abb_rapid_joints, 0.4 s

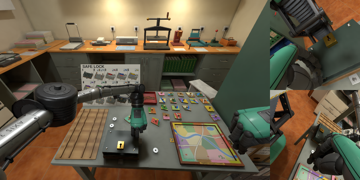R joints 7 55 18 129 105 -105 -48, 297 -260 1082, 0 0 -100, -2 100 0, 0, tips 15 59 118, 24 48 125, 5 40 120, -10 42 60, -21 41 54. L joints 82 10 -105 53 120 -94 -132, 447 50 877, 0 0 -100, 99 15 0, 15, tips 15 -31 124, 24 -61 125, 6 -63 125, -10 -40 63, -21 -40 56. Torso joints 325. Base. Head 6 34. Camera 111 10 1396, 80 9 -60, 11 -99 -1
T_ROB_R: MoveAbsJ [6.7,54.7,17.5,128.7,104.9,-105.4,-48.0], vmax, fine, tool0;
T_ROB_R: g_MoveTo 0.0;
T_ROB_R: Set_thumb [14.7,59.3,117.8];
T_ROB_R: Set_index [24.0,47.6,124.7];
T_ROB_R: Set_middle [5.1,39.6,119.8];
T_ROB_R: Set_ring [-9.8,41.5,59.9];
T_ROB_R: Set_little [-20.9,40.9,53.9];
T_ROB_L: MoveAbsJ [81.9,10.0,-105.1,53.0,120.1,-94.0,-131.5], vmax, fine, tool0;
T_ROB_L: g_MoveTo 15.4;
T_ROB_L: Set_thumb [15.3,-31.4,124.0];
T_ROB_L: Set_index [23.9,-60.9,125.1];
T_ROB_L: Set_middle [5.7,-62.7,124.9];
T_ROB_L: Set_ring [-9.9,-40.1,62.6];
T_ROB_L: Set_little [-21.0,-39.7,56.1];
Set_torso [324.9];
Set_base [0.0,0.0,0.0];
Set_head [6.3,33.9];

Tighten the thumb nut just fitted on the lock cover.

T_ROB_R: MoveAbsJ [6.6,54.7,17.6,128.7,104.9,-105.4,-48.0], vmax, fine, tool0;
T_ROB_R: Set_thumb [15.9,54.9,119.9];
T_ROB_R: Set_index [22.0,43.5,122.9];
T_ROB_R: Set_middle [6.0,44.7,122.9];
T_ROB_R: Set_ring [-9.9,41.5,60.0];
T_ROB_R: Set_little [-21.1,41.0,53.5];
T_ROB_L: MoveAbsJ [82.1,8.6,-105.5,52.4,118.2,-96.0,-135.7], vmax, fine, tool0;
T_ROB_L: g_MoveTo 0.5;
T_ROB_L: Set_thumb [17.3,-53.0,115.8];
T_ROB_L: Set_index [22.0,-50.3,121.6];
T_ROB_L: Set_middle [5.8,-51.9,120.3];
T_ROB_L: Set_ring [-9.9,-40.6,58.3];
T_ROB_L: Set_little [-21.2,-40.9,53.1];
Set_base [-0.1,0.0,0.0];
